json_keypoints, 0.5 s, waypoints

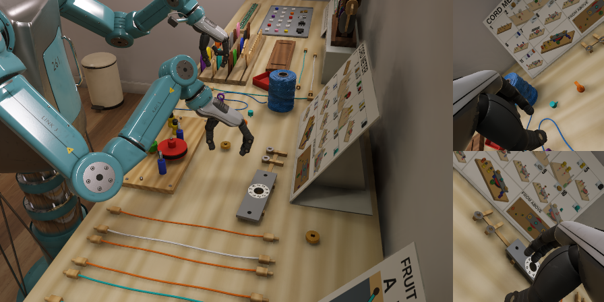R 509 -166 104, 0 0 -100, 94 -34 0, 61, tips 15 9 124, 21 85 125, 4 85 126. L 536 180 175, 0 0 -100, -95 30 0, 17, tips 15 -25 124, 15 -69 126, 7 -44 74. Base. Camera 376 -909 643, 14 79 -59, 98 -18 -1
{"right": {"points": [508.7, -165.9, 224.0, 470.3, -151.9, 104.1, 546.8, -179.9, 104.0], "thumb": [14.6, 8.7, 124.3], "index": [21.0, 85.1, 125.4], "middle": [4.1, 85.2, 125.6]}, "left": {"points": [536.2, 180.8, 294.6, 518.6, 185.7, 174.6, 553.8, 174.7, 174.7], "thumb": [15.2, -24.5, 124.3], "index": [15.2, -68.9, 125.8], "middle": [6.5, -43.8, 73.9]}, "base": [0.0, 0.0, 0.000]}

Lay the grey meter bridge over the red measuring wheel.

{"right": {"points": [554.4, -237.5, 198.2, 514.8, -215.6, 78.0, 595.4, -259.2, 78.5], "thumb": [15.6, 3.0, 124.3], "index": [20.9, 90.0, 125.3], "middle": [4.1, 90.2, 125.5]}, "left": {"points": [536.3, 180.8, 294.6, 518.9, 185.7, 174.6, 553.6, 174.9, 174.6], "thumb": [15.5, -25.1, 124.3], "index": [15.1, -68.7, 125.7], "middle": [6.5, -43.9, 74.1]}}
